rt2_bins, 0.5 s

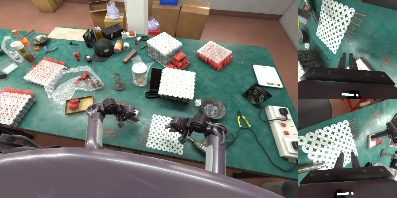R 393 -42 851, 8 53 -84, 25 81 54, 22. L 423 155 809, 12 -56 -82, -36 74 -57, 10. Base. Head 12 58. Camera 122 15 1566, 52 11 -85, 21 -98 0

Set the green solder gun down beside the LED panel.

0 132 205 130 176 106 161 204 128 128 132 108 103 73 232 128 128 128 128 128
